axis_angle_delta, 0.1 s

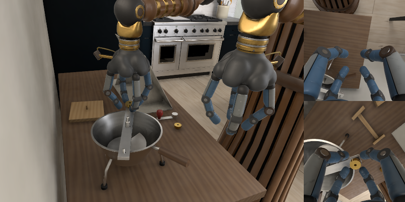R 602 -56 162, 0 0 -100, -100 3 0, 45, tips 0 -33 179, 33 0 179, 0 32 178, -32 0 179. L 438 222 217, 0 0 -100, -71 71 0, 49, tips 0 35 179, 34 0 179, 0 -34 179, -34 0 179. Camera 841 540 508, -42 -78 -47, -89 45 6

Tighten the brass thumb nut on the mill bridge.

right position: -0.3 -0.1 0.0; rotation: -0.24 0.86 -0.44 0.1; gripper: 4.5; thumb: 0.0 0.0 0.0; index: 0.0 0.0 0.0; middle: 0.0 0.1 0.1; ring: 0.0 0.0 -0.1
left position: 0.0 0.0 0.0; thumb: 0.0 0.0 0.0; index: 0.0 0.0 0.0; middle: 0.0 0.0 0.0; ring: 0.0 0.0 0.0
